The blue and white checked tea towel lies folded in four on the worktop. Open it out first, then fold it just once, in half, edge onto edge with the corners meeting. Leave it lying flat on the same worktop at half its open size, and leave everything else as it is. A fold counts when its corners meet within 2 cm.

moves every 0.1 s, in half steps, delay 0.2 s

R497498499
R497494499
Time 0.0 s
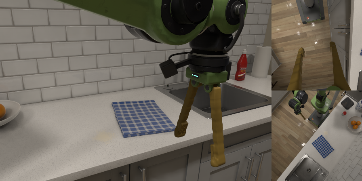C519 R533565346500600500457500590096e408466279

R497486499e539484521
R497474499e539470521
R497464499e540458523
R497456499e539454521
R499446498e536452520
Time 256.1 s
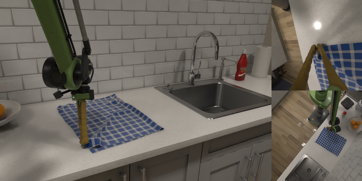C519 R458607416508594467451533581002e434441358

R496504502531500518500
R496502502528500516500
R496502502521500512500
R496500500515500508500
R498500501509500505500
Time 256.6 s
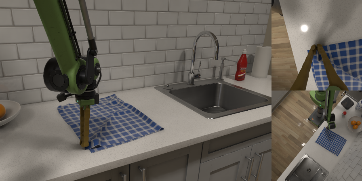C519 R457608416494599491448504585001e438436350

hold
hold
hold
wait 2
R497504499
R496506497
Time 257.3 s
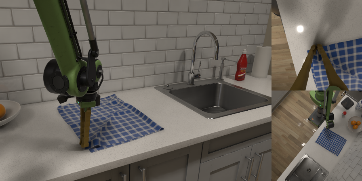C519 R457608416491600495448500586002e439435348

R497506499
R497502499
R497500499
R496500497498500501511
R499500494
R502500490500500500519
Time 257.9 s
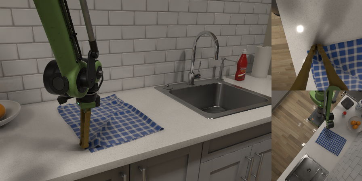C519 R457609416491600495448500586002e439436349

R501500488
R502500490500500500517
R503500492
R502500490500500500510
R500498491
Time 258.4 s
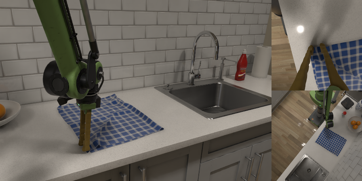C519 R458609414491599495448500586028e440435348

R500498491
hold
R498500496
hold
R497498499
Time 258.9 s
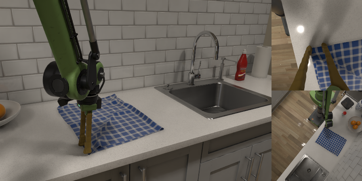C519 R459609412491599495448500586037e440435347

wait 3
R498482501
R502464504499498498522
R511454514503490496500
R525454533505480493540
R533452542506474490540
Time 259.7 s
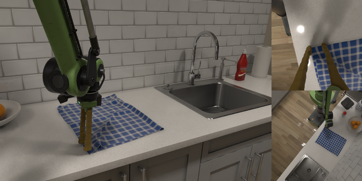C519 R459604413492600495447500585038e439432342

R534452543506472490540
R528462535507476492538
R518476524506484495500
R508486512
hold
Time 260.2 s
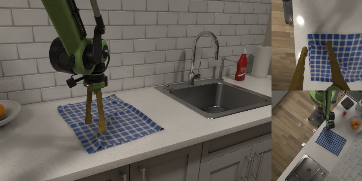C519 R468593423499600499429500571080e437429336

hold
hold
R507486492500498500500
R520468481498494501500
R534448470498492501500
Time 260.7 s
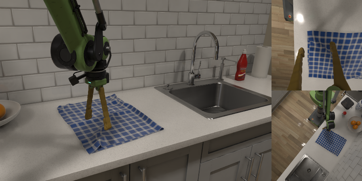C519 R469592423500600500428500570096e437428335

R546434462497492499500
R557430457496492500500
R566432453498492501500
R575442453500494500500
R582448449501498497500
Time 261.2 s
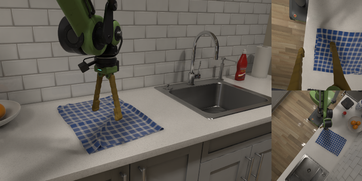C519 R481577414499600497423501564096e436422318

R583456451
R586458452503500496500
R584462453
R578464456
R561472466500500496500
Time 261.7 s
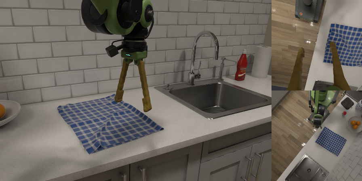C519 R506563400499600500422499563096e436420306

R541480476
R520488486
hold
hold
hold
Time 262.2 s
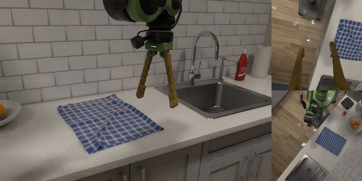C519 R517559394500600500422500563096e436419303

hold
hold
hold
hold
hold
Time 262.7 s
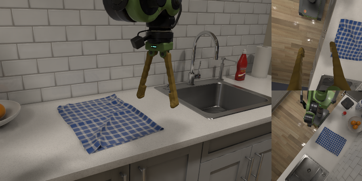C519 R516559394500600500422501563096e436419304

hold
hold
hold
hold
hold
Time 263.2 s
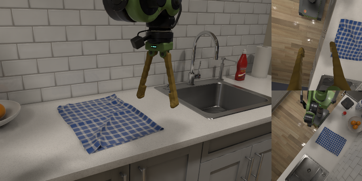C519 R517559394500600500422501563096e436419304

done
